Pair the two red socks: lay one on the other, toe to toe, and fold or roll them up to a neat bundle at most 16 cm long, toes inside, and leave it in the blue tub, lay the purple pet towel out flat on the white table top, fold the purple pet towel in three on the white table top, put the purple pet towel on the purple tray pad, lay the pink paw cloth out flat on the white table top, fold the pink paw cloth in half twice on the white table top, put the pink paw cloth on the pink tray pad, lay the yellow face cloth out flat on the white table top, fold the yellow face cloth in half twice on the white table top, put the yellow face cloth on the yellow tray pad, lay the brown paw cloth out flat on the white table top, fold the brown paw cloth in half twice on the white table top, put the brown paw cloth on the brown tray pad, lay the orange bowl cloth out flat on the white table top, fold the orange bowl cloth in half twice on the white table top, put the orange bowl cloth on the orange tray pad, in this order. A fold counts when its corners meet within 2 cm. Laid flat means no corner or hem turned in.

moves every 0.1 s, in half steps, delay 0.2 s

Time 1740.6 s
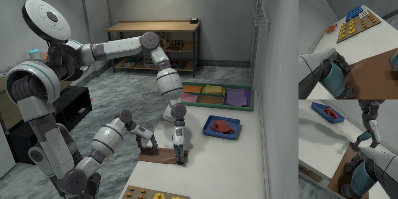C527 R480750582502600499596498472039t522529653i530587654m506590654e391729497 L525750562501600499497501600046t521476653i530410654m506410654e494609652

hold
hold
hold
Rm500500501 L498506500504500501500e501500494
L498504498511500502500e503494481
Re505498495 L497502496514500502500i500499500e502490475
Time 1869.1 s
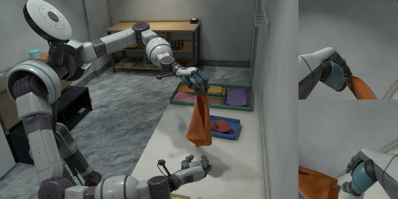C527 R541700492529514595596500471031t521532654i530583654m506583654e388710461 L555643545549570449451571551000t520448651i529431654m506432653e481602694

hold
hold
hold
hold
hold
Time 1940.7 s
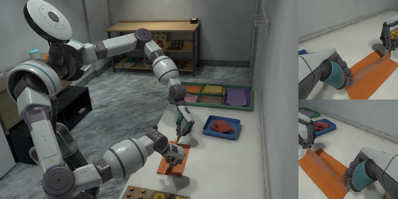C527 R515733530477589540597523506000t520544653i530560654m506561654e406681443 L532732589460589478420478556000t521452654i531436655m506439654e481618696

R521522494502500510500 L521522492504500510500
R517522495502500510500 L517522495502500510500
R513518496503500508500 L514518498501500508500
R510514496503500504500 L510514498501500506500
R506508499500500502500 L506508497
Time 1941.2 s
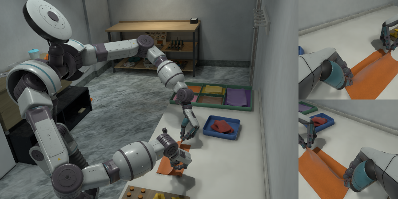C527 R520739528468585542594532507000t520544653i530560654m506561654e411683448 L537738588451585480423469556000t521452654i531436655m506439654e484626691

hold
hold
hold
hold
hold
R502502500500500502500 L502502500
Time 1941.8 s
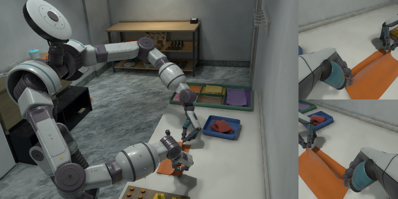C527 R521740528467584543594533507000t520544653i530560654m506561654e412683448 L538740588450584481424467556000t521452654i531436655m506439654e484627690

R504506499 L504506499502500502500
R506508499500500502500 L506508499
R506510497500500502500 L506510499501500504500
R508510497501500504500 L506512499501500504500
R510512496 L508512499
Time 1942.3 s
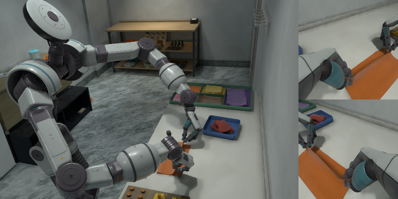C527 R522742528466584543593535507000t520544653i530560654m506561654e413683449 L539741588448584481424466555000t521452654i531436655m506439654e485628688

R510512498501500504500 L510510496500500502500
R508514499 L508512499501500504500
R508512499500500502500 L506514499
R508512497 L508512499
R506508499 L508508499
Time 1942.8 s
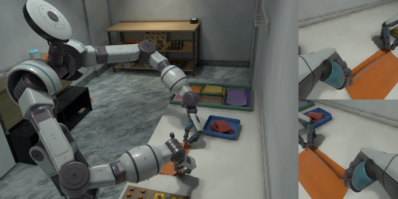C527 R524745527463582543592538508000t520544653i530560654m506561654e416684452 L541744587446582482425463555000t521452654i531436655m506439654e486632685

R504506499500502502500 L504506497500500502500
R502504500
R500502500500500500500
hold
hold
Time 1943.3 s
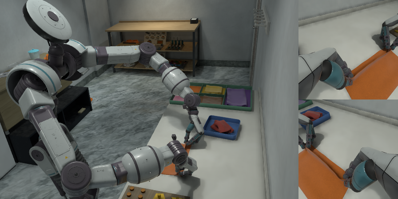C527 R525747527463582544592538507000t520544653i530560654m506561654e417685453 L542746587445582482426462555000t521452654i531436655m506439654e486634684

hold
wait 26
R504500497
R506500497
hold
R502500500m500499499
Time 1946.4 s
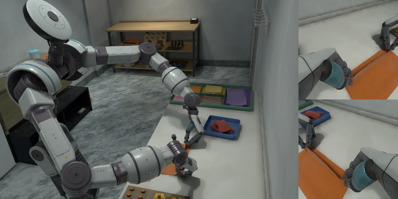C527 R525746527463582544592538507000t520544653i530560654m506561654e417685453 L542746587445582482426462555000t521452654i531436655m506439654e486634684

Rt502505499i499500500m500502500 Lt502489496i499507497m500499499
Rt502502499i500510502m500508500 Lt501498498i499496500m500493500
Rt502500500i500511501m500511501 Lt501504499i499489501m500489501
Rt502499500i500509499m500509500 Lt501505500i499493499m500490501
Ri500509499 Lt501506501i500495499
